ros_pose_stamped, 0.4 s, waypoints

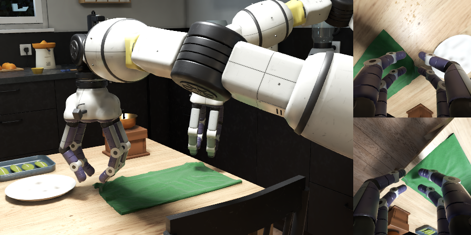R 800 -75 824, 9 4 -99, -33 95 0, 38, tips 30 -32 234, 29 32 235, -29 32 235, -29 -32 235. L 944 292 827, -2 3 -100, 95 33 -1, 38, tips 29 32 234, 29 -32 235, -29 -32 234, -29 32 235. Camera 131 1174 1232, 51 -83 -21, -85 -52 -2
right_pose: {position: {x: 0.7996, y: -0.0749, z: 0.8238}, orientation: {x: -0.165, y: 0.985, z: 0.011, w: 0.049}}
right_gripper: {position: 0.0382}
right_thumb: {thumb_x: 0.0297, thumb_y: -0.0320, thumb_z: 0.2341}
right_index: {index_x: 0.0295, index_y: 0.0318, index_z: 0.2345}
right_middle: {middle_x: -0.0295, middle_y: 0.0318, middle_z: 0.2349}
right_ring: {ring_x: -0.0295, ring_y: -0.0317, ring_z: 0.2349}
left_pose: {position: {x: 0.9437, y: 0.2922, z: 0.8274}, orientation: {x: -0.581, y: -0.814, z: -0.008, w: 0.018}}
left_gripper: {position: 0.0377}
left_thumb: {thumb_x: 0.0293, thumb_y: 0.0316, thumb_z: 0.2344}
left_index: {index_x: 0.0295, index_y: -0.0317, index_z: 0.2347}
left_middle: {middle_x: -0.0295, middle_y: -0.0320, middle_z: 0.2344}
left_ring: {ring_x: -0.0295, ring_y: 0.0318, ring_z: 0.2348}

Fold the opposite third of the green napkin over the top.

right_pose: {position: {x: 0.8684, y: -0.0751, z: 0.8342}, orientation: {x: -0.165, y: 0.985, z: 0.010, w: 0.051}}
right_gripper: {position: 0.0384}
right_thumb: {thumb_x: 0.0297, thumb_y: -0.0321, thumb_z: 0.2341}
right_index: {index_x: 0.0295, index_y: 0.0316, index_z: 0.2346}
right_middle: {middle_x: -0.0295, middle_y: 0.0320, middle_z: 0.2348}
right_ring: {ring_x: -0.0295, ring_y: -0.0319, ring_z: 0.2348}
left_pose: {position: {x: 0.9933, y: 0.1980, z: 0.8350}, orientation: {x: -0.578, y: -0.813, z: 0.041, w: -0.055}}
left_gripper: {position: 0.0383}
left_thumb: {thumb_x: 0.0293, thumb_y: 0.0322, thumb_z: 0.2348}
left_index: {index_x: 0.0295, index_y: -0.0319, index_z: 0.2340}
left_middle: {middle_x: -0.0295, middle_y: -0.0316, middle_z: 0.2343}
left_ring: {ring_x: -0.0295, ring_y: 0.0314, ring_z: 0.2347}
